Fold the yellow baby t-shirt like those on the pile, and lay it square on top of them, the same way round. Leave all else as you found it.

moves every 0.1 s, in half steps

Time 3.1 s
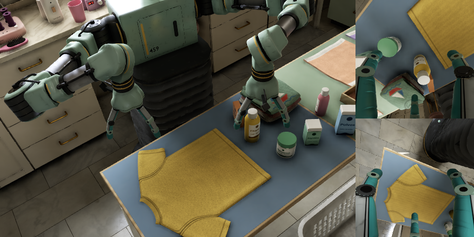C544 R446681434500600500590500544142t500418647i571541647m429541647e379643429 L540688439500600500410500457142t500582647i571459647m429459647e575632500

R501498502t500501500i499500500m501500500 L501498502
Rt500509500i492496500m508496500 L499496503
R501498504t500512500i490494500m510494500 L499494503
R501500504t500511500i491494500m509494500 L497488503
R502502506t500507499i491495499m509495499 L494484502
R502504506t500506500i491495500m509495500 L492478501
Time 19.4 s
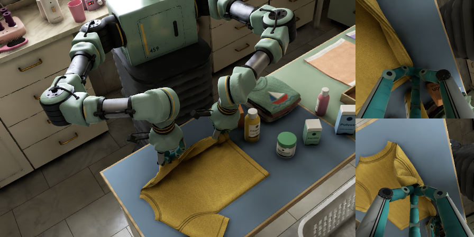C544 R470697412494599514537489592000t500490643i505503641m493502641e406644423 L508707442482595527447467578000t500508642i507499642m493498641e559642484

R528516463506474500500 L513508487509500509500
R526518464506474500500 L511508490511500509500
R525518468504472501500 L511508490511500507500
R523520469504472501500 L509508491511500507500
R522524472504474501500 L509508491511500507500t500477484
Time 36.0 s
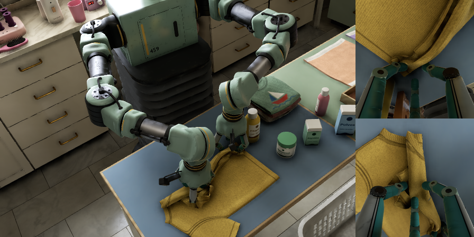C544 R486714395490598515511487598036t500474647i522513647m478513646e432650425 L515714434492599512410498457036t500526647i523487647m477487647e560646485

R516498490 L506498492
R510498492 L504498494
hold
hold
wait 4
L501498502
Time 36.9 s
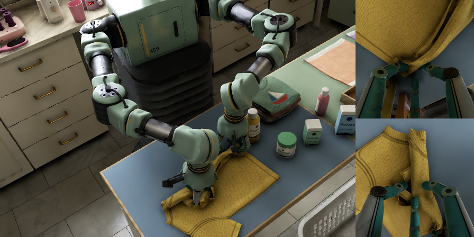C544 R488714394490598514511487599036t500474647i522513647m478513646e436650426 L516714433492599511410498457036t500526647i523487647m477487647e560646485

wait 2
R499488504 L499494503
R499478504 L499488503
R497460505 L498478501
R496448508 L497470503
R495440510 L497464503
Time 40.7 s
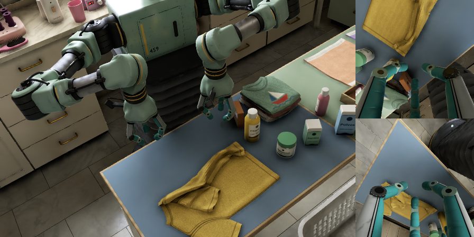C544 R457683423502600500570499571036t500474647i522513647m478513646e387640426 L509685441502600498403501477036t500526647i523487647m477487647e560625489

R561506461497504492500 L510514473495510497500
R563508460496504493500 L508516474494510496500
R560510459 L511518475494510496500
R560512459496502495500 L511518475492510496500
R558514459498502494500 L509518478493512498500
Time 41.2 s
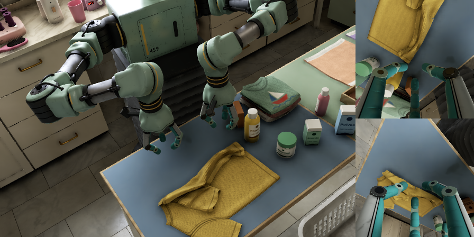C544 R469686414506600498572497570036t500474647i522513647m478513646e397642424 L511689435504600494401503483036t500526647i523487647m477487647e559627488

R558516459497504492500 L509520478495512497500
R556516460497504492500 L510520480494512496500
R554516461496504493500 L509522482494510496500
R554516461496504493500 L509522484494510496500
R552518461 L509524484494510496500
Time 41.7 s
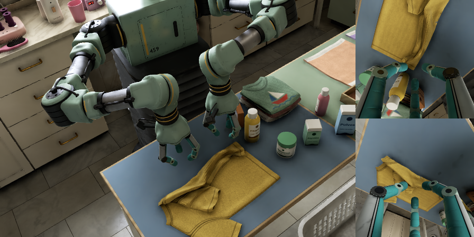C544 R480689406511599497573495568036t500474647i522513647m478513646e407645423 L513693430506599490401505491036t500526647i523487647m477487647e558629487

R552518461497504492500 L509524484494510496500
R551522462 L510526486494510496500
R548526461497504492500 L511526488493510498500
R548532461496502493500 L511528490493512498500
R546536461496502493500 L511528490495510497500
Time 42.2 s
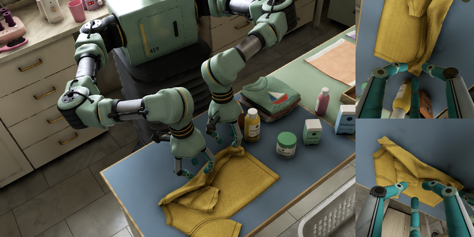C544 R491695397515599495575492566036t500474647i522513647m478513646e416648423 L515699427507599486400507498036t500526647i523487647m477487647e559633486

R545538464496504493500 L512528492494510496500
R542540467 L510528492494510496500
R536536469498504494500 L511528494495510497500
R532534475498502494500 L509524497495508497500
R525526481 L508518497
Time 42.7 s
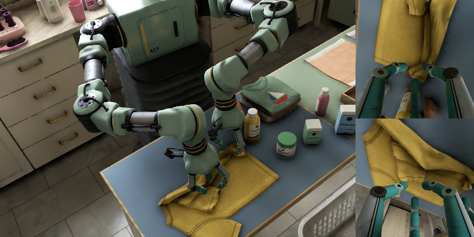C544 R499703390518598494576490565036t500474647i522513647m478513646e425654423 L517705424508598482401509505036t500526647i523487647m477487647e560636486

R516518486 L504512499497504499500
hold
R504502499
hold
hold
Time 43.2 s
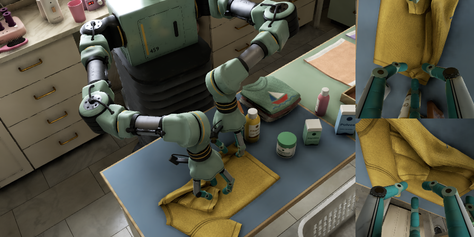C544 R501705388520598493575490565036t500474647i522513647m478513646e427655424 L518707424509598481401510506036t500526647i523487647m477487647e560637486

hold
R499500503500502500500 L503500503500502500500t500496500i496502500m504502500
R499504503501502502500 L505502503502506499500t500495498i494503498m506503498
R499508503501504504500 L508506504504510501500t500484494i481511491m519511491
R501512502502504506500 L509508503507514502500t500496499i495503498m505503498
R501514502503506508500 L512510504508516504500t500489495i487507493m513507493
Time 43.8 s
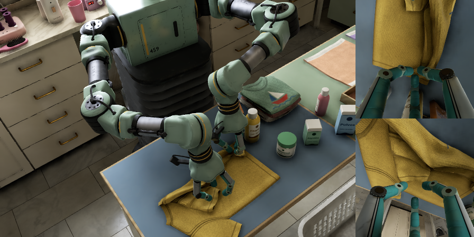C544 R501707388517598493577491563036t500474647i522513647m478513646e428656424 L519708424507598483401509512011t500515644i511494642m489494642e561638486

R501516504503506508500 L512512504508516504500t500507504i508495505m492495505
R501516504503506508500 L510514505508516504500
R499516503503504508500 L508514504507516502500t500508504m490494505
R499516503503504508500 L505514503507518502500
R499516503503504508500 L504514501507518502500t500501500
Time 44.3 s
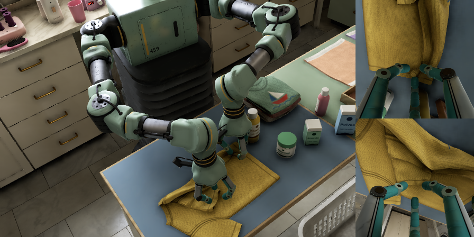C544 R501711388512599495580494560036t500474647i522513647m478513646e432656425 L521711425504599488403506524026t500521647i518490647m482490646e561640487

R499516503503506508500 L503516501507518502500
R499516503503506508500 L501514504508516504500
R499514503503504508500 L501512504507514502500
R499510504502504506500 L501508502505510503500
L501504502
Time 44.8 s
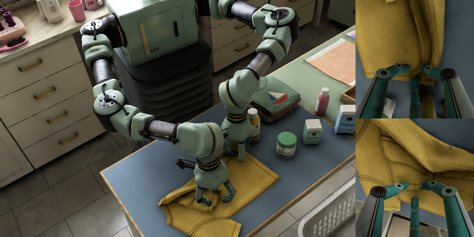C544 R501714388507600497582496557036t500474647i522513647m478513646e436657426 L521714425501600492406503534026t500521647i518490647m481489646e561642486

hold
R499498503
L499498503
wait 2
Rt500504499i495496498m505497499 Lt500496499i496502499m504502499
Rt500513495i483490492m516491493 Lt500490496i488507494m511506495
Rt500521490i474485485m525485485 L499498504t500485493i482511490m518510490
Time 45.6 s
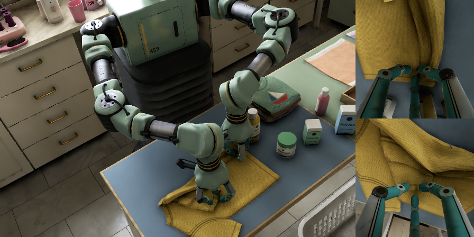C544 R501715388507600497582497557015t500483644i512507642m487508643e436657426 L521715425501600493406503534011t500514644i511494644m488493644e561642486

Rt500518492m521488488 Lt500489495i486508492m514508492
Rt500512495i486492492m514492492 Lt500490495i488507492m513507492
R497498505t500488507i513509509m488508509 Lt500509505i509494506m491494506
Rt500488506i512508508m489508508 Lt500507505i508495506m493495506
R495498504t500492504i510507506m491506506 Lt500502502i501498502m498499502
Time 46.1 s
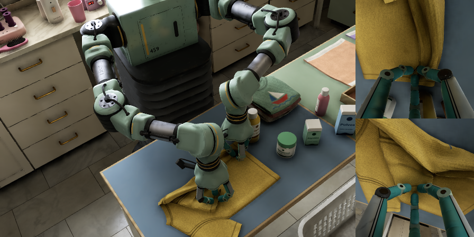C544 R501715388507600497582497557019t500481646i514508645m486508646e436657426 L521715425501600493406503534012t500515646i512494645m488493645e561642486

L499498504t500501501i503498502m498499502
hold
hold
hold
Rt500503500i498499500m502499500
Rt500510496i488493494m513492493 Lt500493497i490506495m510505495
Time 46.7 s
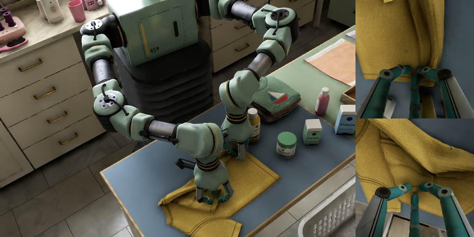C544 R501715388507600497582497557018t500483646i515509646m485508646e436657426 L521715425501600493406503534013t500515646i513492646m488493646e561642486

R497496505t500520489i475486483m526485482 Lt500485492i481511488m519511488
Rt500523486i471483478m529483477 Lt500480489i476514482m524514482
Rt500512493i484491489m517491489 Lt500482489i478512482m522512482
R497498503t500494505i506505506m493505506 L499498504t500479486i474514477m526514477
Rt500500501i498500500m502500500
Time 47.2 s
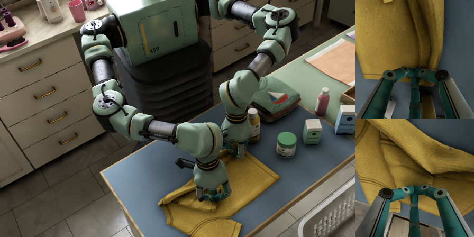C544 R500715388507600497582497557002t500490644i507504643m493503643e435657426 L521715425501600493406503534000t500507643i505498642m495497642e561642486

Rt500513493i483491489m517492488 Li474514478
Rt500497502i504503503m495503503 Lt500481487i475514479m525514479
Rt500497503i504503504m496503504 Lt500479485i473515476m527515475
Rt500498502i502502502m498502502 Lt500477483i471516472m529517472
Rt500500501i501501501m499501501 Lt500476482i470516471m530517471
R497496505t500505497i493496496m507496496
Rt500511494i486492492m513492492
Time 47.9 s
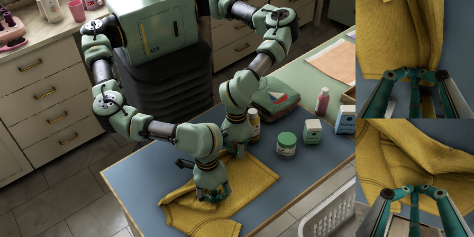C544 R500715388507600497582497557003t500490646i508505645m492504645e435657426 L521715425501600493406503534000t500507643i505498642m495498642e561642486

Rt500512494i485492491m515492491
R499498503t500509496i488494493m512494493
Rt500499502i501501502m499502502
R499498503t500501502i500500502m500500502
Ri499499502m501500502
Rt500505500i496498500m503498500
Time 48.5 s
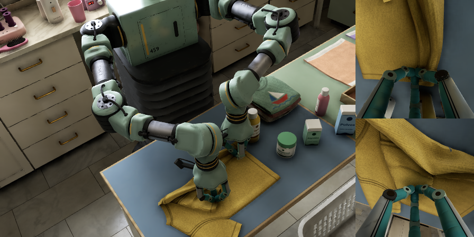C544 R500715388507600497582497557001t500492647i507504647m493504647e435657426 L521715425501600493406503534000t500507643i505498642m495498642e561642486

Rt500506500i495497500m505497500
Rt500507499i494496499m506497499
Rt500507499i493496499m507496499
Rt500513493i486492491m514492491
Rt500526483i470482475m530483476
Rt500537471i459476456m540476457
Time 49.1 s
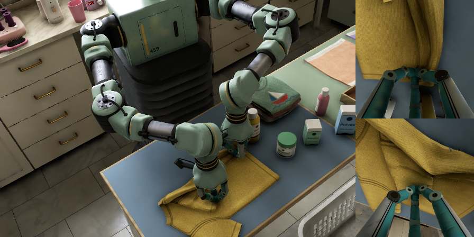C544 R500715388507600497582497557000t500496648i505504649m495504648e435657426 L521715425501600493406503534000t500507643i505498642m495498642e561642486

Rt500537470i458475453m541475454
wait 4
R497492505 L499494504
R497488505 L497492505
R496482508 L496486506
R494478508 L496482506
R492474509 L494480506
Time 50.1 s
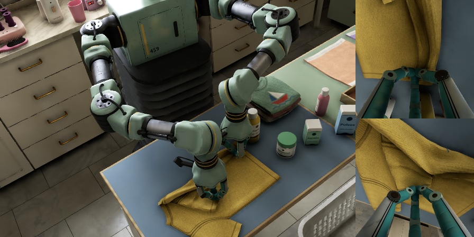C544 R500713389507600496582497557000t500496648i504504648m495504648e434656425 L521714426501600493406503534000t500507643i505498642m495498642e561641486

R492472509 L494480506
R494472508 L494480506
R494474508t500500499i499498498m502498498 L494482506
R494476508 L496482506
R494480508 L496486506t500503504i502498505m498498505
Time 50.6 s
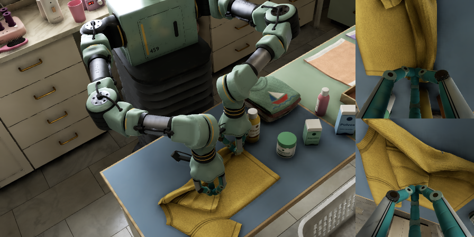C544 R498708390507600496582497557000t500493648i506504649m493504649e432653425 L519710427501600493406503534000t500507643i505498642m495498642e561639487

Rt500507496i492495495m508495495
Rt500511494i487492492m513492492 L499494504t500501503i500499503m500499503
Rt500509496i489493494m511493494 Lt500496500i496501500m504502500
Rt500504498i494496497m506497497 Lt500495500i495502500m505503500
Rt500503498i496497497m505497497 Lt500494497i492504495m508505495
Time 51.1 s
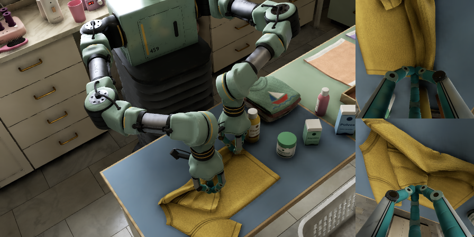C544 R498707390507600497582497557000t500493648i506504648m494504648e431653425 L519709427501600493406503534000t500508648i507496648m494496648e561639487

Rt500503498i496497497m504498497 Lt500493497i492505495m509505495
Ri495497497m505497497 Lt500494497i493504496m507504496
Rt500505497i493496496m506497496
Rm507496496
hold
Rt500499499i499499498m501500498 Lt500500499i498501498m502501498
Rt500487500i510506499m490506499 Lt500510499i508495499m492496499
Rt500480499i518510499m482511499 Lt500517499i515491499m484491499
Rt500480500i518510500m482510500 Lt500516500i515491500m484491500
